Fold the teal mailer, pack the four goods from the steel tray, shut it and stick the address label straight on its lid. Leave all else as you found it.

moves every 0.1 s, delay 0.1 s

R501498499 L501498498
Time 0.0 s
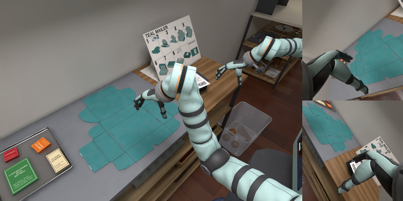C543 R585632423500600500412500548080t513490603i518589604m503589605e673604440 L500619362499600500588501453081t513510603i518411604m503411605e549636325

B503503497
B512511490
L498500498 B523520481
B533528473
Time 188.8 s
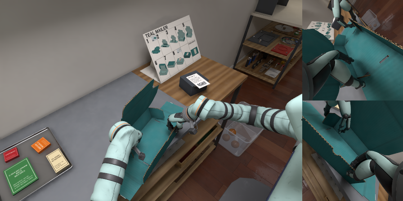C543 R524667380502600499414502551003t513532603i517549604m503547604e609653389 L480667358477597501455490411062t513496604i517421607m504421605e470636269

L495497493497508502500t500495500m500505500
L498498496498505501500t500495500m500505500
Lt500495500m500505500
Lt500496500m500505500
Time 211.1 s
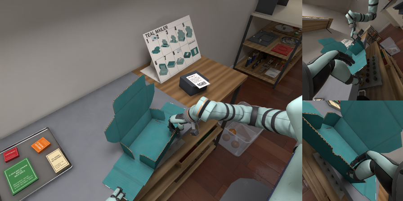C543 R525668379502600499414502551003t512531603i517548603m501546603e610653389 L472675305519584550470554421048t513489605i517429606m504428605e494653204

L500517486512500495500
L500519491511500496500
L500521496510500496500
L501522501510500496500
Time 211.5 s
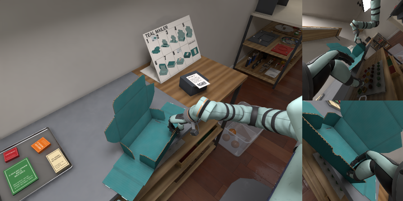C543 R525668379502600499414502551003t512531603i517549603m501546604e610653389 L472682300524572565475569432058t513496605i517425606m503426605e504662206

L501523503509500496500
L501522504507500497500
R500499500500500500500 L498499499500500500500
L498499499
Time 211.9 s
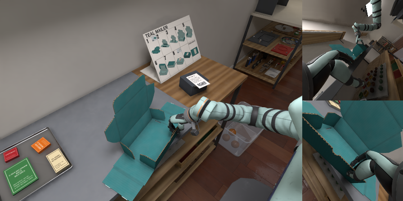C543 R525668379501600499414502551003t512531603i517549603m501546604e610653389 L472686300526567570476574437058t513496605i517425606m503426605e505664208

hold
hold
hold
Le497497498
Le494493495
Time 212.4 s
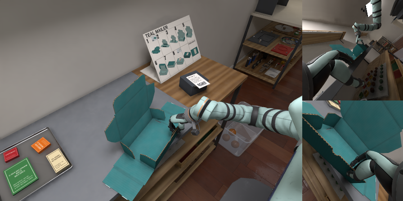C543 R525668379501600499414501551003t512531603i517549604m501546604e610653389 L472686300526567570476574437058t513496605i517425606m503426605e505664208

Le493491494
Le493492495
hold
Ri500491496m503485492
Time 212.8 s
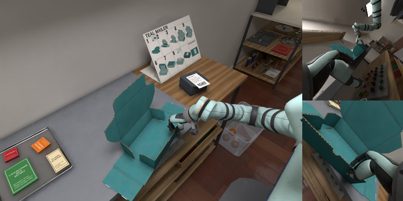C543 R525668380501600499414502551003t511531603i517549604m501546604e610653389 L472686300526567570476574437058t513496605i517425606m503426605e502661206

hold
Rt502526486m502486493
Rm500488494
Ri499492497m499489495
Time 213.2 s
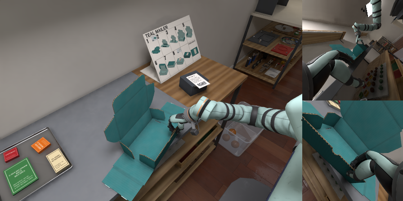C543 R525668380501600499414502551003t513531603i518549603m506547604e610653389 L472686300526567570476574437058t513496605i517425606m503426605e502661206

R501502499
hold
R501503499
hold
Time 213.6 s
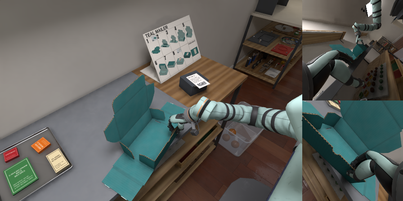C543 R525668379501600500414501551003t513532603i517549604m505547605e610653389 L472686300526567570476574437058t513496605i517425606m503426605e502661206

R501503500
hold
Rt500525487m499487494
hold
hold
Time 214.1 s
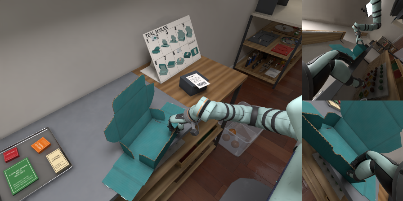C543 R525668379501600500414501551003t513532603i517550604m503547605e610653389 L472686300526567570476574437058t513496605i517425606m503426605e502661206

Rt501525487m502486492
R502504500 Le497497498
Rm503485491 Le489488494
Le483480491
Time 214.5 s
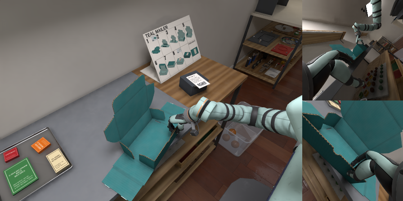C543 R525668379501600500414501551003t512532603i516550604m500547604e610653389 L472686300526567570476574437058t513496605i517425606m503426605e500659204

Le481478492
Rm501486493 Le485482494
R501503500
Rm500487494
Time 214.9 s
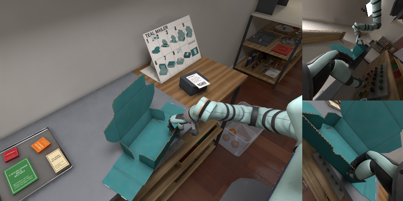C543 R525668379501600500414501551003t513532603i517549603m505547604e610653389 L472686300526567570476574437058t513496605i517425606m503426605e494652202

hold
hold
Rm497488494 L501501502499502501500
L501504503497505501500
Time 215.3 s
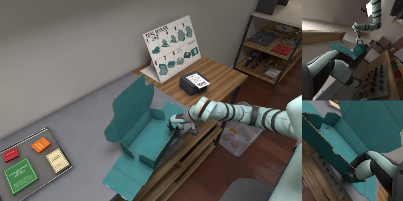C543 R525668380501600500414501551003t513532603i517549604m507548605e610653389 L472686300526567569476574437058t513496605i517425606m503426605e494652202

L500506504496506501500e492502511
Rt502525487m501485492 L500506505495507502500
L501505504495506502500e494503511
L502504503496505502500
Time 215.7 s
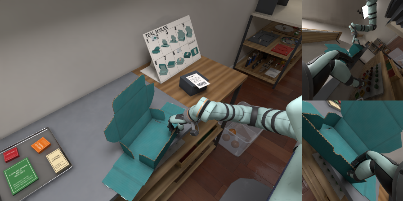C543 R525668379501600500414501551003t512533603i516550604m504547605e610653389 L472690301531572563468570436058t513496605i517425606m503426605e491652207

Rm499486493 L501502502498503501500
hold
Rm498487494
hold
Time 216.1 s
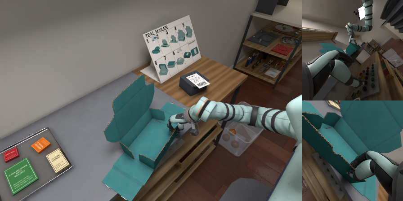C543 R525668380501600500414501551003t513532603i517549604m507548605e610653389 L472691302532574560465568435058t513496605i517425606m503426605e490653208

hold
hold
Rm499486493 L505499508500501500500e503508507
L508500515500502500500e505514513
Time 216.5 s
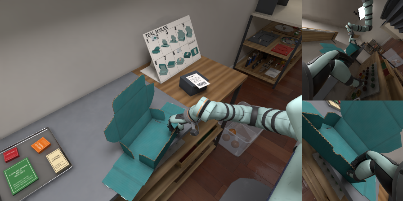C543 R525668379501600500414501551003t513532603i517549604m506548605e610653389 L472691303533574559465568435058t513496605i517425606m503426605e490654209

R501504499 L507498513
R501504499 L505494508502501499500e505509507
L504489506504500498500e508512506
R501503499 L504485505505500497500e510512506
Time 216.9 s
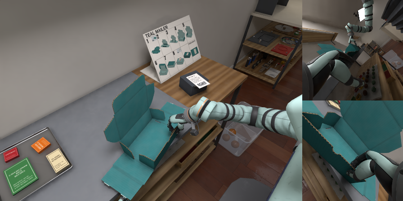C543 R525668380501600500414501551003t513532603i517549604m507548605e610653389 L475689308534571561465570438058t513496605i517425606m503426605e493659213

Rt502525488 L504482506506500496500m500499500e510512507
L505481507507500496500e511513509
L507480509506500496500e510512509
L508480510505500497500
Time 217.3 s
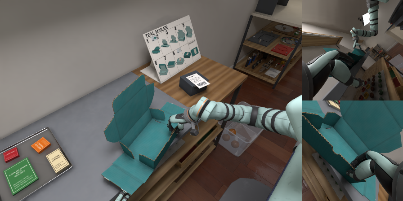C543 R525668380501600500414501551003t514532603i517549604m507548605e610653389 L477681311539563567470578445058t513496605i517425606m503426605e497664216

L506487507
Rt502525487m497485492
hold
hold
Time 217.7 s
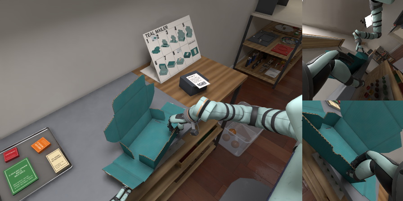C543 R525668380501600499414501551003t513532603i517549604m505547605e610653389 L478678313539561569471579447058t513496605i517425606m503426605e498665217

hold
L501498501m500498500e491491495
Le481481490
Le478476489
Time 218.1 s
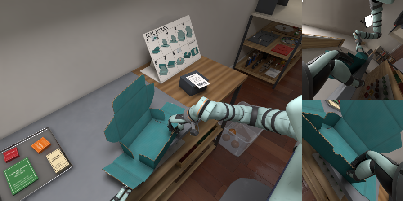C543 R525668379501600499414501551003t513532603i517550604m505547605e610653389 L478678313539561569471579447058t513496605i517425606m503425605e494661214

Le479476491
Le486483495
Lm500500499
hold
